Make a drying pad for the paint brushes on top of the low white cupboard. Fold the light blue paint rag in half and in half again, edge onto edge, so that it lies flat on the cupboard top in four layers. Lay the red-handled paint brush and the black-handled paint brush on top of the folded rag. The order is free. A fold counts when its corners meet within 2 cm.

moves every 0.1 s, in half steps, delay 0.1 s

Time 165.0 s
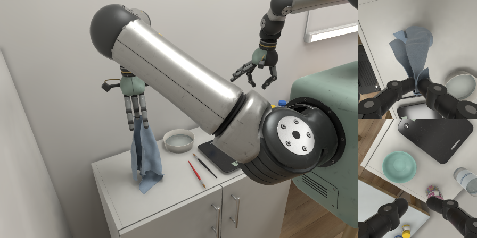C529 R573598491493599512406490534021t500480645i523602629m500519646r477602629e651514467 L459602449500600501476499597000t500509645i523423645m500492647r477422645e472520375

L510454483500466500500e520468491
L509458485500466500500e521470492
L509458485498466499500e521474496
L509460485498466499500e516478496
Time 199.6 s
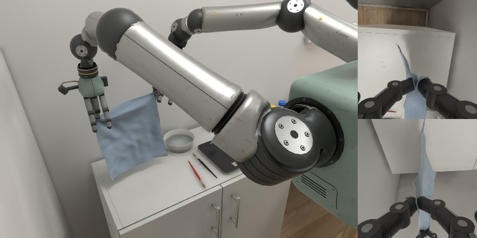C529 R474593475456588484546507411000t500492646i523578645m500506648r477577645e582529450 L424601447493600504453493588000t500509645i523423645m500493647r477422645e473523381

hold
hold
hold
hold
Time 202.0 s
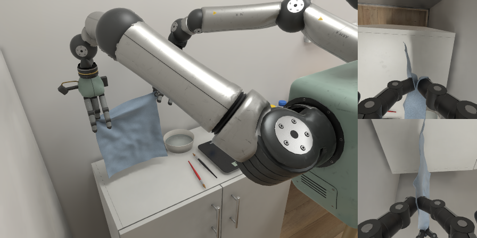C529 R474593475456588484546507411000t500492646i523578645m500506648r477577645e582529450 L424601447493600504453493588000t500509645i523423645m500493647r477422645e473523381

hold
R511510497500500500500 L502510492
R515522495 L506522487
R518536494499500497500 L508534484498498499500
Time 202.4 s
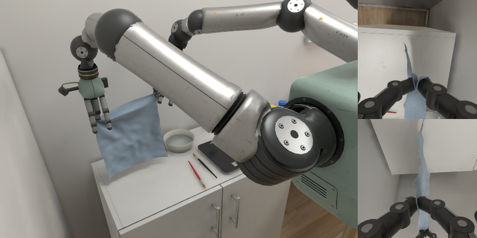C529 R475595474456588484546507411000t500493646i523578645m500506648r477577645e583529450 L424603446493600504453493588000t500509645i523423645m500493647r477422645e472523380

R522544490 L510542480
R527546479499500497500 L513546471498498499500e470532480
R530540469499500497500 L519540460496500500500e469532467
R533532461498500496500 L523534451496500500500e473520460
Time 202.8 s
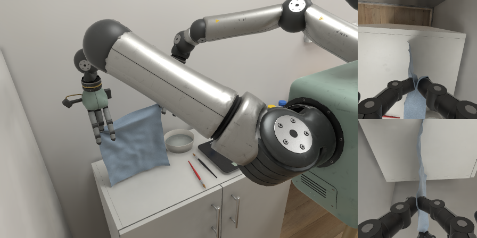C529 R478605470458589483546505412000t500493645i523578645m500506648r477577645e585529453 L427612442494600503453494588000t500509645i523423645m500493647r477422645e467527375

R533528457 L524528449
R534524455499500497500 L525524447498498499500
R535524453498500496500e515490507 L525526447497498498500
R533528457 L524528449
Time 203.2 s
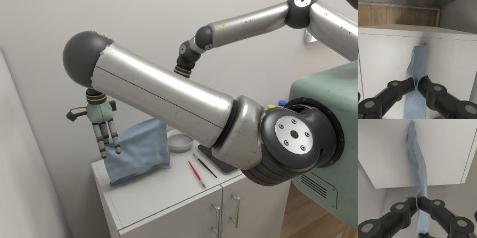C529 R483611460460590482547503412000t500493645i523578645m500506648r477577645e589527456 L432618432495600502453496588000t500509645i523423645m500493647r477422645e462530364

R532532459499500497500 L523530451497498501500
R532534459 L523532451
R532532459 L523534451497498501500
R532532459499500497500 L523534453
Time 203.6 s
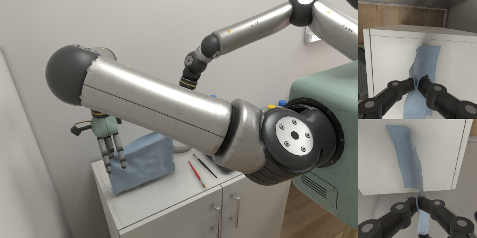C529 R488618451461590482547502412000t500494645i523578645m500506648r477577645e592526457 L437625423496600501453498588000t500509645i523423645m500493647r477422645e458533354

R533534457 L524534452497500501500
R532534459 L524534452498500499500
R532534459498500499500 L523534453498498499500e488532465
R532536459e498508503 L521536454e489534468
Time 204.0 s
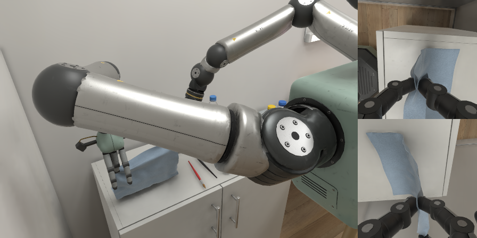C529 R494626442462591481547501412000t500494645i523578645m500506648r477577645e593527459 L442633413497600500453499588000t500509645i523423645m500493647r477422645e455538345

R528536461 L520538456
R528538461 L522538455
R529538459 L524538456
R527534463 L521534461
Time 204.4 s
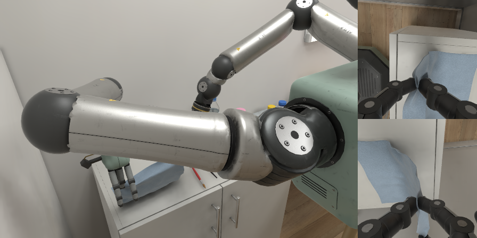C529 R498634433462591481547501412000t500494645i523578645m500506648r477577645e592529460 L447641404497600499453499588000t500510645i523423645m500493647r477422645e454544337

R524530468 L519530465e497532475
R519522476 L514522473e497530482
R516516482 L511516478
R513508489
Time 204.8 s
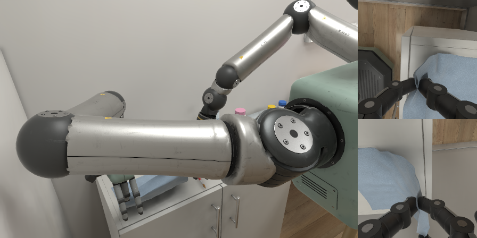C529 R502640427462591481547501412000t500494645i523578645m500506648r477577645e591532460 L450648398497600499453499588000t500510645i523423645m500493647r477422645e453551331

L501500494
hold
hold
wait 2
R501500510 L497498505
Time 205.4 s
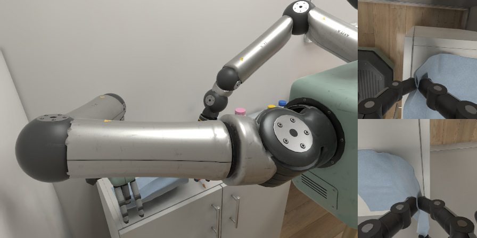C529 R502641426462591481547501412000t500494645i523578645m500506648r477577645e591533461 L451648397497600499453499588000t500510645i523423645m500493647r477422645e453552329

R495500523 L491500515
R488502535 L486502527500500500500
R485502545 L482504534
R482506550e491514499 L479504539500500500500
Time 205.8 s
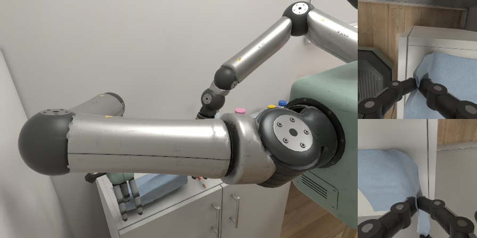C529 R500642431462591480547500412000t500494645i523578645m500506648r477577645e590534461 L449649401497600499453499588000t500510645i523423645m500493647r477422645e452551333

R481508551 L479506539500500500500e497508547
R482514550 L479510539e498510546
R482520550502500501500e489540507 L480514537
R483524548e489548510 L481514535
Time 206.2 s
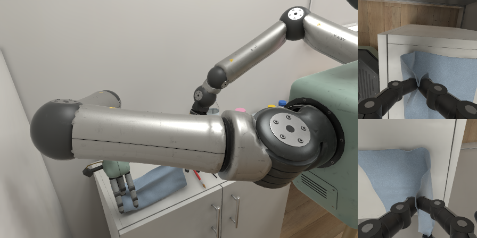C529 R495644441463591480547500412000t500494645i523578645m500506648r477577645e589538461 L444651410498600499453500588000t500510645i523423645m500493646r477422645e452551343

R484524549502502501500e490542505 L481516535
R485530545503502502500e490550505 L480520533e501520545
R487536541e490554505 L482524529e501526538
R488540539501500503500e491554504 L485528526
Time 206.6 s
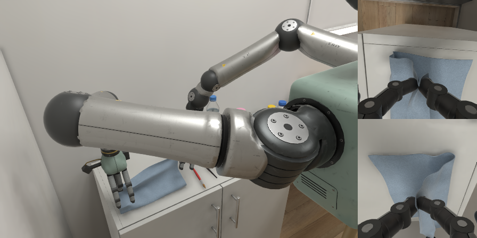C529 R490650452462591482547502412000t500494645i523578645m500506648r477577645e586547463 L440655418498600499453500588000t500510645i523423645m500494646r477422645e453553352

R489542538502500504500e488562500 L485528526
R491544534502502504500 L487530522
R492546533501502503500 L489532522
R495544527e486558492 L491528515
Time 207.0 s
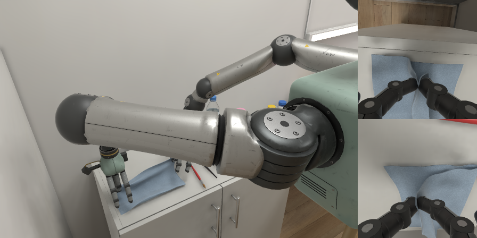C529 R486659459460590482547503412000t500494645i523578645m500506648r477577645e584559463 L436662424498600499453500588000t500510645i523423645m500494646r477422645e453557360

R498540520501500503500 L491526511
R501532514 L493520508
R502522513 L497512505
R504512509 L500506500
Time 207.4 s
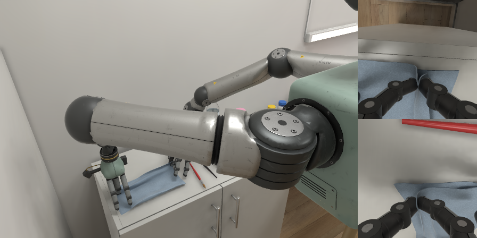C529 R483668464459589482547504412000t500494645i523578645m500506648r477577645e582569461 L434668428498600499453500588000t500510645i523423645m500494646r477422645e454560365

hold
hold
hold
R506502501499502502500t500515492i500503499m500475485r500503499 L499500497500498500500t500485492i500497499m500521488r500498499
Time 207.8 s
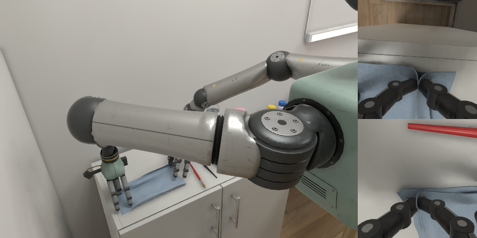C529 R483669465459589482547504412000t500494645i523578645m500506648r477577645e582570461 L434669428498600500453500588000t500510645i523423645m500494646r477422645e455561366

R505504503t500500497i500512494m500493493r500512494 L498502499t500500497i500487494m500503496r500488494
R506504506500500500500t500483499i500518490m500514498r500518489 L497500501t500517499i500480489m500482500r500480488e500512507
R503500507t500479500i500519487m500522499r500519487 L499498502t500522500i500483489m500474501r500484490e502514508
R500498504t500476500i500515489m500523500 L501498503t500523501i500487491m500474502r500488491e501510510
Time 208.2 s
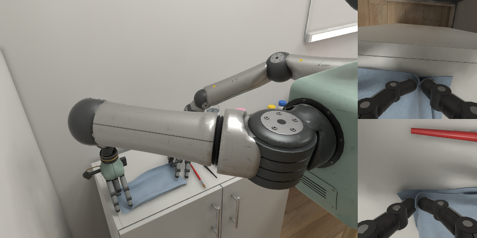C529 R483670466459589482547504412006t500487644i523592638m500511646r477590638e582571461 L433670429498600499452500588012t500517644i523408638m500487645r477409638e455562366

R499498502t500486500m500514500r500508494 L500496507t500513500i500492493m500486500r500491493e502508513
R501498503t500494500i500507494m500505500r500505496 Lm500495500
R502494504i500504496 L501492503
R507476504i500502498m500499500e501502505 L500470504
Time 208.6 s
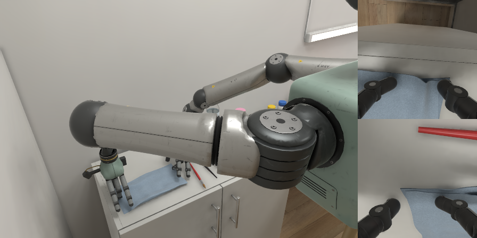C529 R482670467459589482547504412040t500470645i523602630m500529646r477602630e581572460 L433670430498600499452500588048t500533645i523399630m500468646r477398630e455563367

R512456507e513488513 L500444507500502500500
R519438511e519466519 L503420511500506500500
R522424513e521446520 L505414510500514500500
R533424511501500498500e529444525 L514438508500524500500
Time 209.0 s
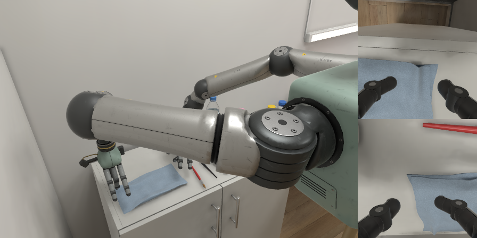C529 R485660469458589482547504412040t500470645i523603629m500528646r477602629e584567463 L433657432498600500455499589048t500534645i523398629m500468647r477397629e455558366

R543426510502500497500 L519468507500530500500
R552438506502500497500 L521486503498534499500
R560442506505500496500 L520488505498536499500
R565446504505500496500 L522488506500534500500
